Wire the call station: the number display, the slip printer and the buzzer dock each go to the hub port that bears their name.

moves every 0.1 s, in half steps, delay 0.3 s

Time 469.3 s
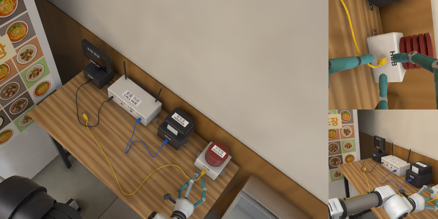C559 R569817350545530584571430487036t500476699i521513700m479512699e475768227

R402444553484456511500e597440463
R397456556484454511500e608438475
R390466556484454511500e610440487
R388476557484454511500e611444502
R385482560484454511500e611452521
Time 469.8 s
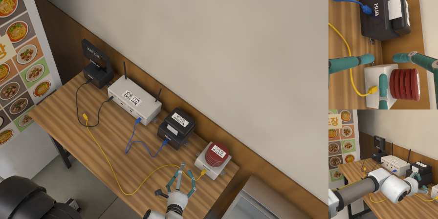C559 R551804356522540589575434511036t500476699i521513700m479512699e481760218

R388488563484454511500e610460537
R390490564484454511500e606468555
R392492565484452511500e600476567
R394492563484452511500
R395492562484454511500
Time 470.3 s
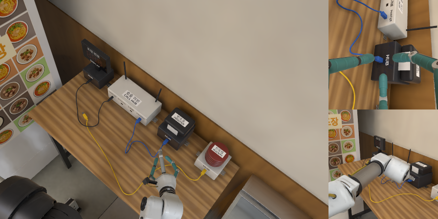C559 R526801369490550586571443541036t500476699i521513700m479512699e501751220

R395490560484456511500
R400490553486460510500
R413492545489468507500
R440494528494480504500
hold
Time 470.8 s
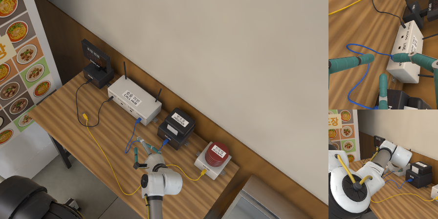C559 R500800382458558570556456570036t500476699i521513700m479512699e519751240

hold
R496498501500498500500
hold
hold
hold
